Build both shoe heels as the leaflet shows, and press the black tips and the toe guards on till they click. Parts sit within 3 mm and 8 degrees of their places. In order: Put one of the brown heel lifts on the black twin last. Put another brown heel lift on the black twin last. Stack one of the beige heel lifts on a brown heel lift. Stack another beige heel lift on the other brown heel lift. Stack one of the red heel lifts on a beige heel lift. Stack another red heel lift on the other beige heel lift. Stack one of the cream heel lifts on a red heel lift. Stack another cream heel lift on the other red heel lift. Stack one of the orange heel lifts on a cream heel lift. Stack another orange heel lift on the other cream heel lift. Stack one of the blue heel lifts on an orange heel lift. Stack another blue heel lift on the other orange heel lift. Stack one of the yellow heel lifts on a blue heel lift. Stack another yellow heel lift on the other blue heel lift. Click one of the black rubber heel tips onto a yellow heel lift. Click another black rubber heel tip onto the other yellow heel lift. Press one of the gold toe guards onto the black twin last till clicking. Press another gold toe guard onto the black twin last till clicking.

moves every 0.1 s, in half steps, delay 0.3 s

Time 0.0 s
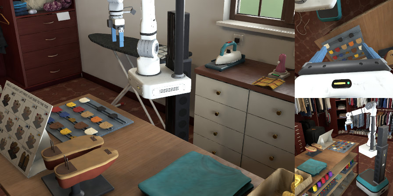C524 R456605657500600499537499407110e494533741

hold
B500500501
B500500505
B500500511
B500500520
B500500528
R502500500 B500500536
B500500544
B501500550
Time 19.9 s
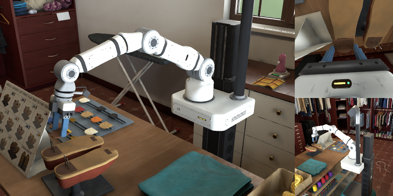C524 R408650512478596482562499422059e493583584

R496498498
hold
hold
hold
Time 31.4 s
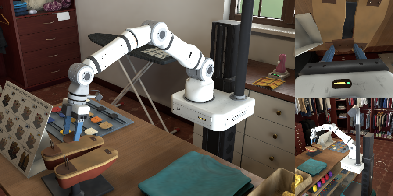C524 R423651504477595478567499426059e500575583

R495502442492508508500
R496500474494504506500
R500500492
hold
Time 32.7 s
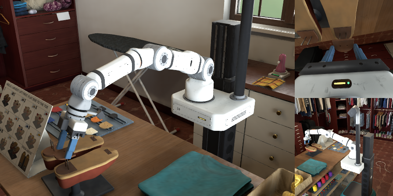C524 R422651481465591475558500419059e501596568

R500510500
R500512500
R500510500
R500510500
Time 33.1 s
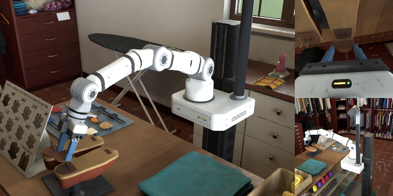C524 R422653481465591476558500418059e501597568

R500512500
R500512500
R500512500
R500510500
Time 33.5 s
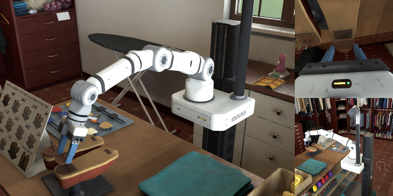C524 R422656481465591476558500418059e500597567

R500512500
R500510502
R500512502
R500510500
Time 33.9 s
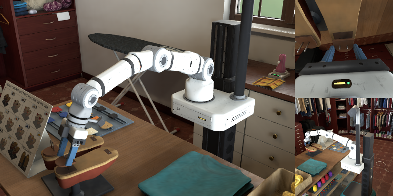C524 R422658481465591476558500418059e500598567

R502512500
R502510500
R502510500
R500510500
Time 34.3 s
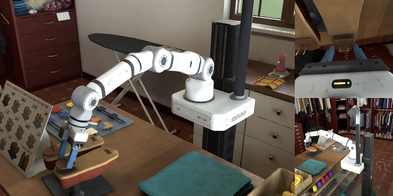C524 R422661481465591476558500418059e500598567

R500510500
R500510500
R500508500
R500506500
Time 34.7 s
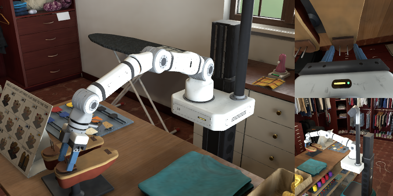C524 R422663481465591476558500418059e500599567

hold
hold
R500500502500500500514
R500500502500500500511
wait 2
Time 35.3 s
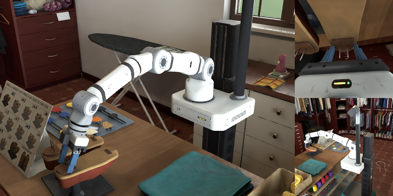C524 R422665481465590475558500418059e500599567

hold
hold
R500488500
R500466500
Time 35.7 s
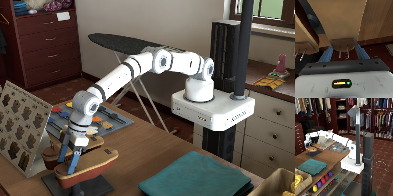C524 R422665481465591475558500418070e500599567

R501440512
R498422532498500502500
R494426564500500500500
R492444597504500496500
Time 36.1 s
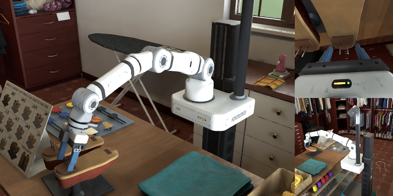C524 R422660481465590475558500418070e500598567

R491470619506496492500
R493490627507494490500
R493506629509494489500
R493516627509492489500
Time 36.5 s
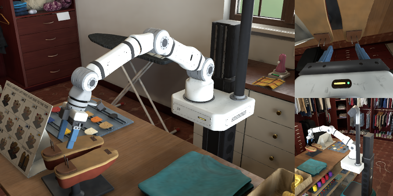C524 R421648496466591476558500419070e502582576

R493522627505490490500
R493524627503490490500
R493528627504490492500
R493532623502490492500
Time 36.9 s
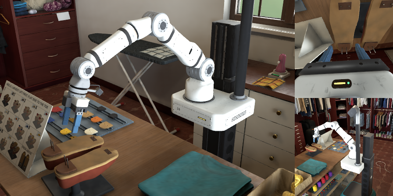C524 R419649523474594479563500422070e502568590

R493534623500492494500
R491536623500492496500
R491536623498492496500
R493538621498494496500
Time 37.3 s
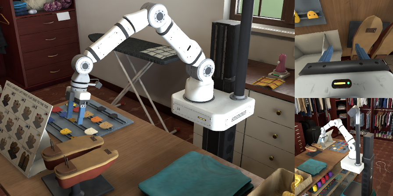C524 R418655548481596478568497427070e501560603

R491538621498496500500
R491540619498496502500
R491540621498498502500
R491542621498500502500
